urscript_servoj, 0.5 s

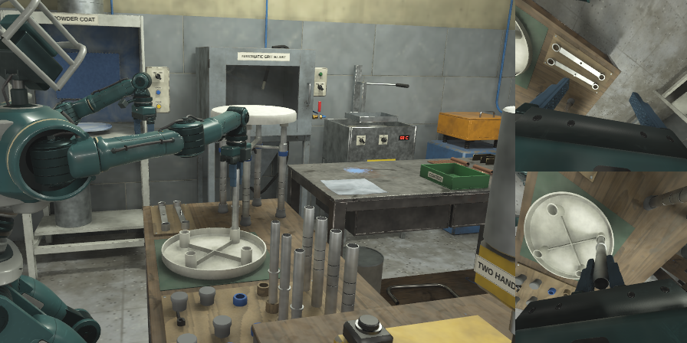R joints 95 7 -91 43 -86 94 -78, 613 -90 208, 0 0 -100, 92 40 0, 21. L joints 89 53 -64 88 88 -115 34, 485 332 293, 0 0 -100, 0 100 0, 110. Torso joints 304. Base. Camera -176 -1268 607, 58 78 -25, 81 -59 2
servoj([1.6602, 0.1249, -1.5869, 0.7448, -1.5053, 1.6368, -1.3637]) # right
rq_move(206) # right
servoj([1.5492, 0.9331, -1.1117, 1.5374, 1.5413, -2.0115, 0.5947]) # left
rq_move(0) # left
set_torso([0.304])
set_base([0.000, 0.000, 0.0000])

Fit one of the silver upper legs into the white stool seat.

servoj([1.6409, 0.1277, -1.5938, 0.7496, -1.5142, 1.6162, -1.3626]) # right
rq_move(254) # right
servoj([1.5492, 0.9300, -1.1130, 1.5324, 1.5397, -2.0114, 0.5926]) # left
